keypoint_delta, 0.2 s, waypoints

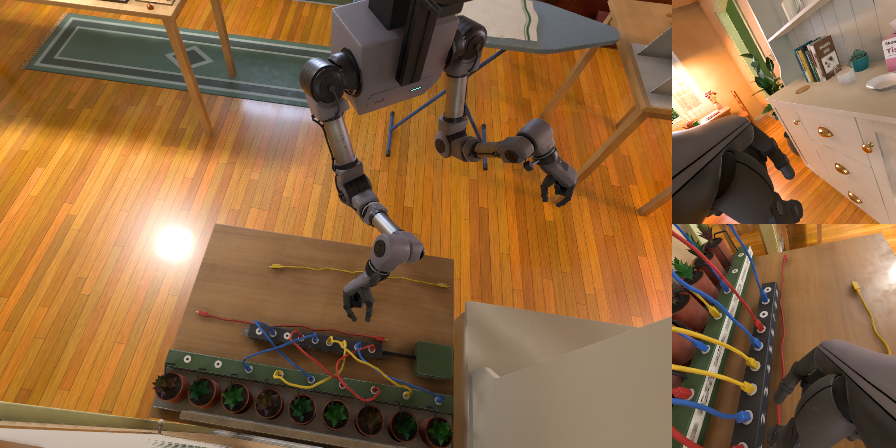R 104 1059 297, 17 67 -72, -83 50 27, 11, tips 13 28 124, 22 64 125, 5 44 70, -11 39 63, -27 38 57. L 689 980 636, 12 96 -26, -86 23 45, 11, tips 15 -28 125, 22 -65 125, 5 -44 74, -11 -40 66, -27 -38 59. Base. Camera 1158, 3 87 48, 100 -3 0

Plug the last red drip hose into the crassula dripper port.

R501494507496502502503498499t502500500i500500500m500499503r500500502l500500502 L500500500504499498496501502t500500500i500501500m500500499r500500499l500500500 B500500500
